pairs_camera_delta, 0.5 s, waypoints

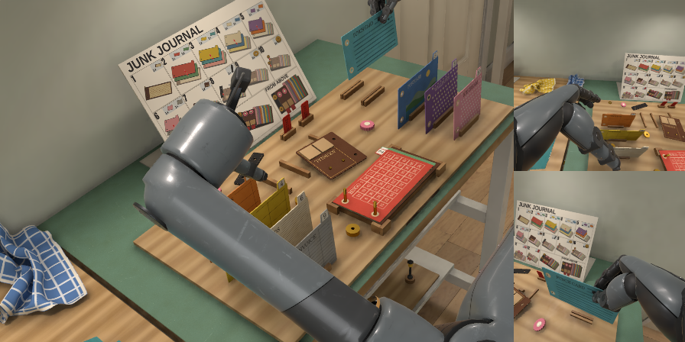R 279 -347 1330, -16 95 27, -72 -30 62, 0, tips 16 42 123, 24 53 125, 6 53 124, -13 51 121. L -51 1 823, 44 27 85, 88 6 -48, 96, tips 17 13 122, 29 -106 123, 6 -107 125, -18 -107 121. Base. Camera 1581, -14 -78 -61

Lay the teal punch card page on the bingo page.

R: position x=-27 y=+1 z=-37 rotation rx=-9.5 ry=+9.4 rz=-7.9 thumb thumb_x=+7 thumb_y=+37 thumb_z=-22 index index_x=-2 index_y=-23 index_z=-12 middle middle_x=+0 middle_y=-9 middle_z=-5 ring ring_x=+1 ring_y=-7 ring_z=-3 | L: position x=+0 y=+0 z=+1 | base forward=+0 left=+0 turn_left=+0.0
